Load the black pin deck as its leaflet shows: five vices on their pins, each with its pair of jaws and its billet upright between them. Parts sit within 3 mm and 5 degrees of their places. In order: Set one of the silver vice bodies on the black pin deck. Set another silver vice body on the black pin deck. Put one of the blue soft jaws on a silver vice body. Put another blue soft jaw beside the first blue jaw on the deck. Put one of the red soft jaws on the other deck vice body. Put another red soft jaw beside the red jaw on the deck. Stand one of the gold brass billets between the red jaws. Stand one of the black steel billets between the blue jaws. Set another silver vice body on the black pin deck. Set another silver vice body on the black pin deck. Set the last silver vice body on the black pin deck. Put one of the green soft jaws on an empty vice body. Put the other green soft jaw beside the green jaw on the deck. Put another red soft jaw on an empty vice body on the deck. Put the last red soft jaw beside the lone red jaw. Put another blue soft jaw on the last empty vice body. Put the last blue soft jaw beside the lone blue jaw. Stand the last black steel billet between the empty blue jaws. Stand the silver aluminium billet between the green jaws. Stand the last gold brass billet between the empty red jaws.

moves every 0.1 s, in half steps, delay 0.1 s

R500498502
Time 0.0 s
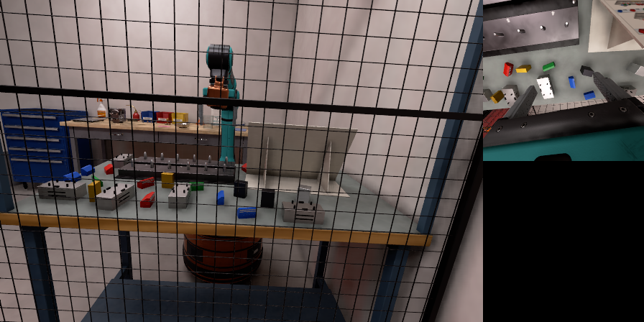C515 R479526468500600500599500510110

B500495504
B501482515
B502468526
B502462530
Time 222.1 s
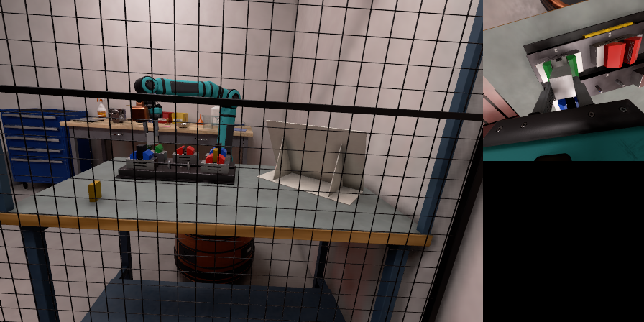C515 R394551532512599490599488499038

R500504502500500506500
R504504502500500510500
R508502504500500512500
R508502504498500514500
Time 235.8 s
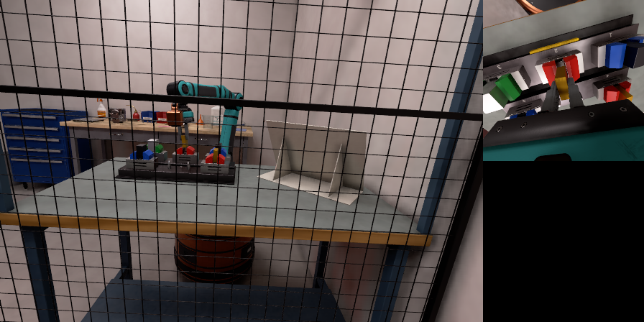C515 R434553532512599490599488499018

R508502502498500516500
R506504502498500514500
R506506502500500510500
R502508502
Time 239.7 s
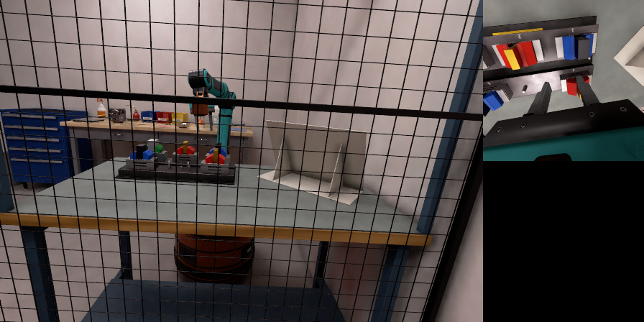C515 R462539521516598489598485515050

R628464454488478477500
R627464455489478477500
R628464455490478477500
R627464455491476476500
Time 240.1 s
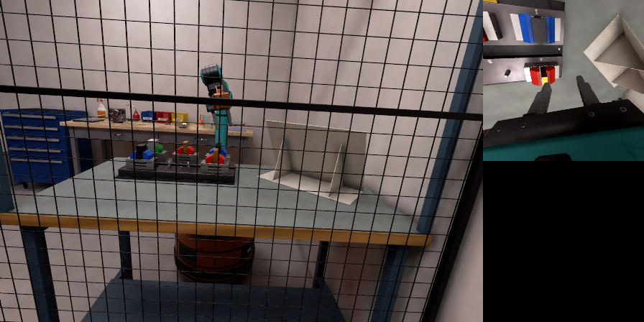C515 R486532512530594486592475530050

R626466456492476476500
R625466458493476475500
R625466458494478475500
R624464460495478475500
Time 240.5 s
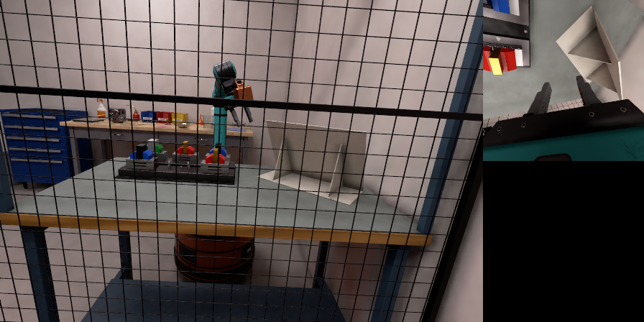C515 R509526503545588487582465545050

R624462460496478475500
R625462458497480475500
R625464457497480476500
R624468456499482482500
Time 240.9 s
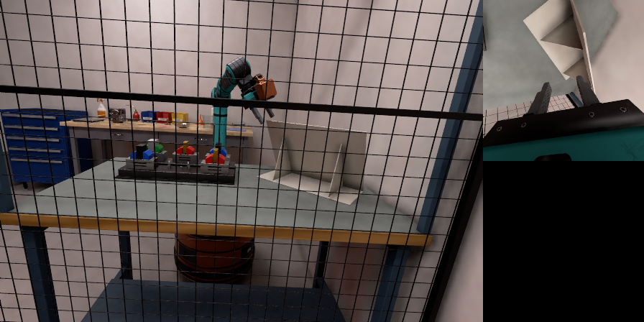C515 R532519496559581492569455556050

R620472459499484489500
R610480464500486494500
R593488472500490497500
R565498480500492497500
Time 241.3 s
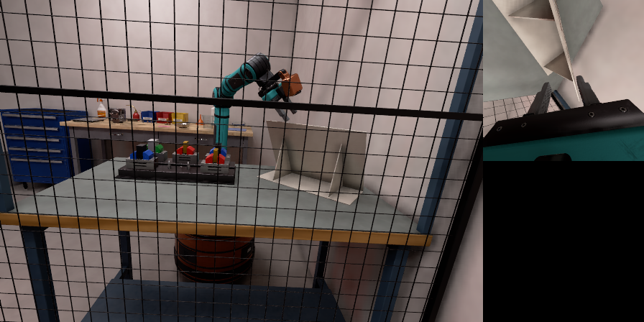C515 R554515488565576498559451564050

R538502488
R516502493
R504500499
hold
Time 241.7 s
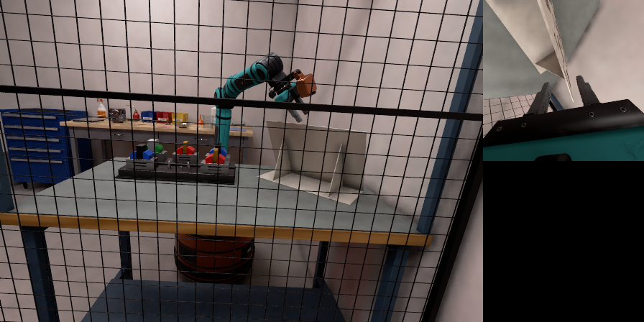C515 R563515485566575501557450566050

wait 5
R497498503
hold
hold
hold
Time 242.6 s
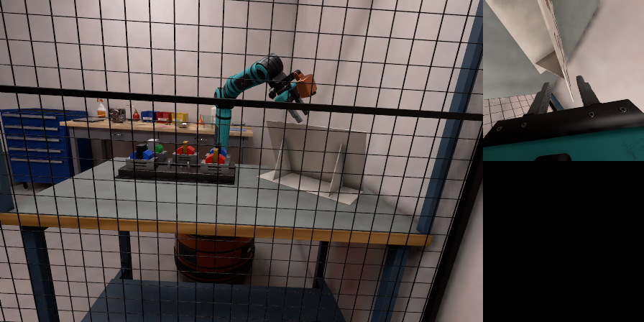C515 R563515485566575501556450566050

R507504502
R515516502
R532532503
R544544503
R549550503
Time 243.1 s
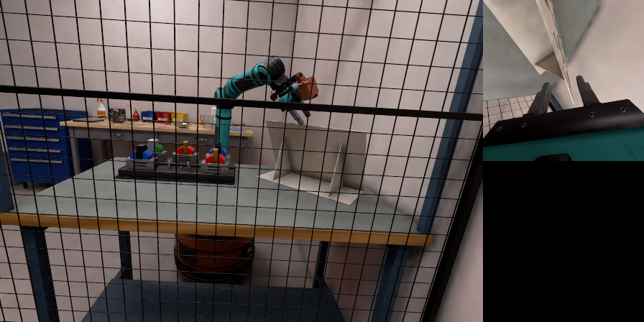C515 R566518485566575501556450566050

R547550503
R535538503
R524526502
hold
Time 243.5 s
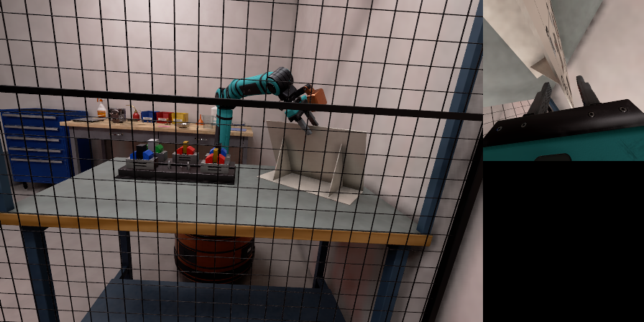C515 R574528485566575501556450566050

R503502503
hold
R497498503500500500460
R499498501500500500460
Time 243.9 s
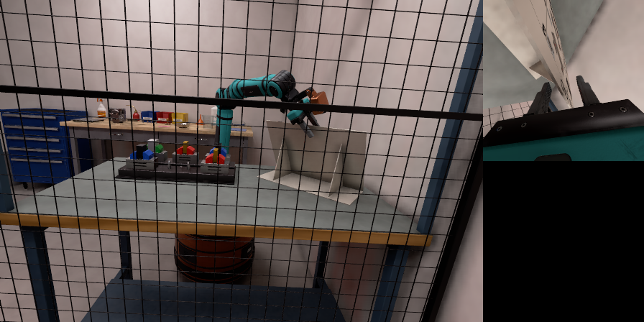C515 R576529485566575501556450566050

R499498501500500500460
R499498501500500500478
hold
hold
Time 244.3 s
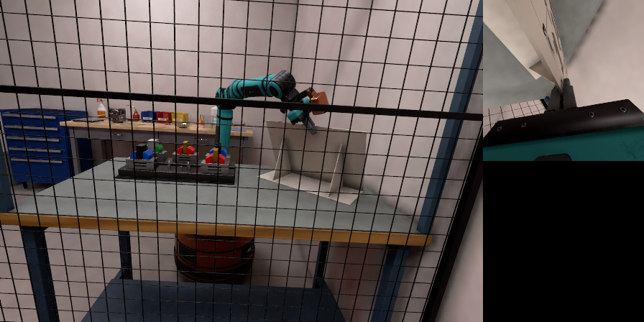C515 R576529485566575501556450566003

R497496503500500500500
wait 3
R499492501
R497486500
R493482498500494500500
R489480497500486500500
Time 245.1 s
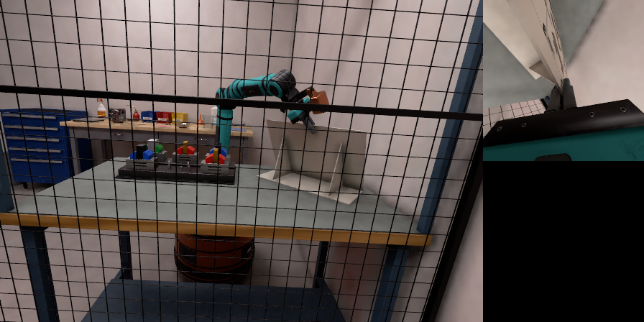C515 R576528485566576501556450566003

R485486492500476497500
R481490490500470497500
R479494489500468497500
R476494490502468499500
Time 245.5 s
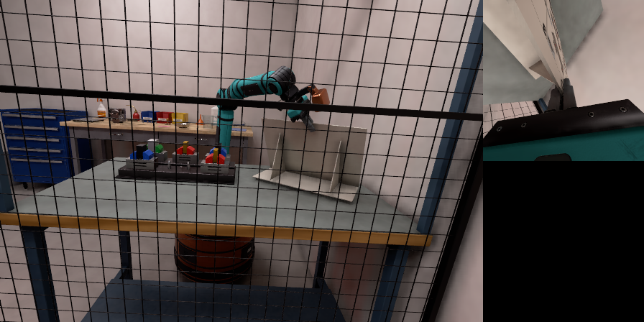C515 R573527483565575511545450574003

R476496492502468499500
R477498492500468500500
R479496493499466498500
R477496492501468497500
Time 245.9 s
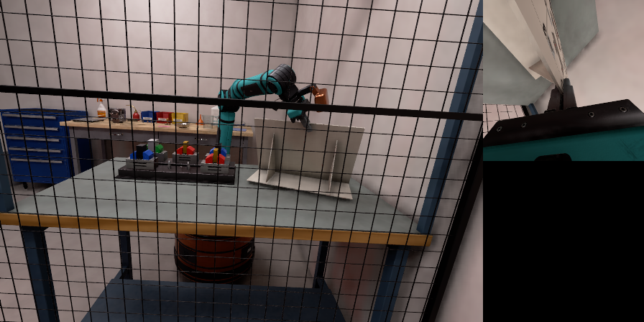C515 R569527481561576525529451582003

R478496493502470499500
R480498496502474499500
R485504499500478500500
R490510500500486498500
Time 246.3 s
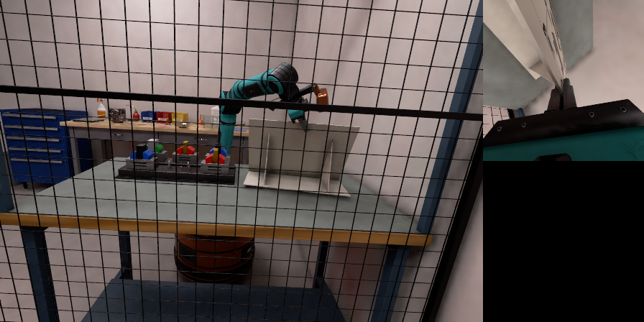C515 R566527480555575536512450586003

R494512501
R494508503502498500500
hold
hold
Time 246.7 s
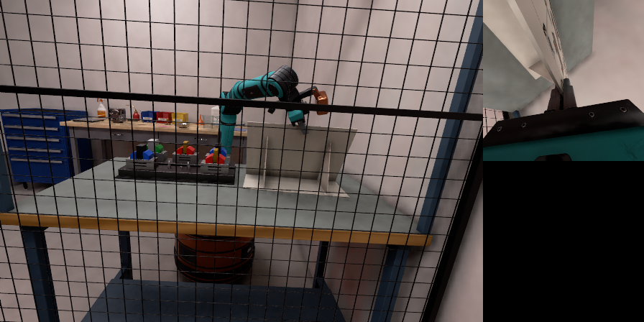C515 R565529480554575538508450586003

R498498500
hold
hold
R498498502500500500540
R498498502500500500540
